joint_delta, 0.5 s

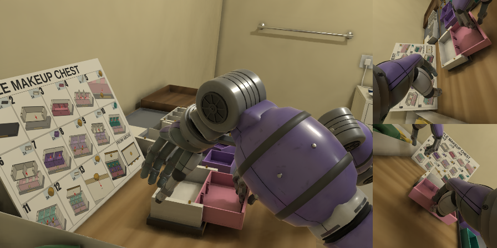R joints 71 8 -53 111 -4 -94 47, 541 42 55, 25 -1 -97, 96 11 24, 0, tips 16 40 123, 23 54 125, 6 52 125, -10 43 56. L joints 86 29 -23 82 56 -80 -52, 674 206 128, 39 18 -90, -42 91 0, 36, tips 15 -21 124, 21 -73 125, 4 -72 125, -13 -72 121. Torso joints 333. Base. Camera 500 728 426, 24 -92 -32, -95 -28 9

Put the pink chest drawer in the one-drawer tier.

R517506517457532551480500t503532483i496481490m499480487r500499500 L501500500501500499501501t500501500i500500500m500500500r500500500 B500500500
